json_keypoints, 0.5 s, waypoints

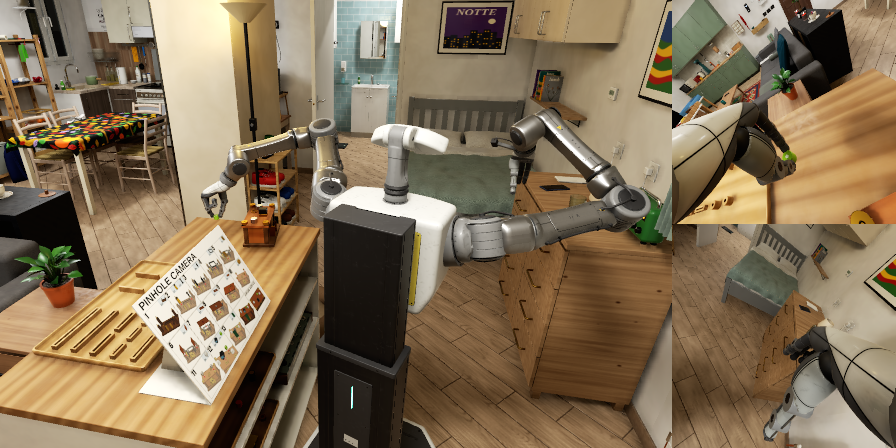R 546 -238 327, 0 0 -100, 100 0 0, 104, tips 9 -10 133, 25 112 135, 7 113 135, -11 113 131. L 124 748 164, 0 1 -100, 48 -88 -1, 5, tips 16 -36 134, 17 -67 135, 7 -49 68, -11 -47 60. Base. Camera -930 -368 808, 79 44 -42, 49 -87 0
{"right": {"points": [546.5, -237.5, 446.8, 484.4, -237.7, 327.0, 608.1, -237.7, 326.7], "thumb": [8.8, -10.0, 133.1], "index": [24.9, 112.2, 134.9], "middle": [6.5, 112.7, 135.3], "ring": [-11.4, 113.1, 131.3]}, "left": {"points": [124.2, 747.2, 283.7, 130.1, 736.9, 163.6, 118.0, 758.9, 163.7], "thumb": [16.2, -36.3, 134.0], "index": [17.5, -66.5, 135.3], "middle": [7.4, -48.6, 67.9], "ring": [-10.6, -46.6, 60.4]}, "base": [0.0, 0.0, 0.000]}

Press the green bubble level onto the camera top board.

{"right": {"points": [546.4, -238.0, 446.8, 484.4, -238.1, 326.9, 608.1, -238.0, 326.7]}, "left": {"points": [289.9, 734.2, 282.9, 295.1, 725.2, 162.9, 285.2, 742.6, 162.9], "thumb": [18.2, -52.4, 128.9], "index": [19.1, -51.4, 130.1], "middle": [7.4, -48.7, 67.9], "ring": [-10.6, -46.0, 60.5]}, "base": [0.1, 0.0, 0.000]}
